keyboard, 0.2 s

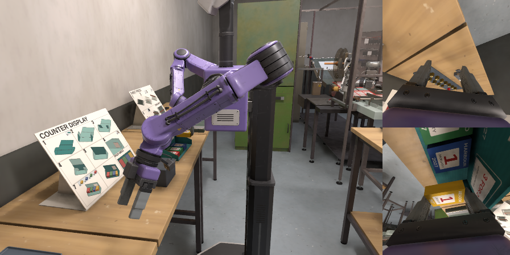R -48 408 1370, 12 89 44, -96 0 27, 79. L -174 381 600, -38 89 -27, 58 -1 -82, 70. Base. Camera 1374, -1 27 96, 100 3 0

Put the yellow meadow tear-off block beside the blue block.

R> a1 f12 s1 x10
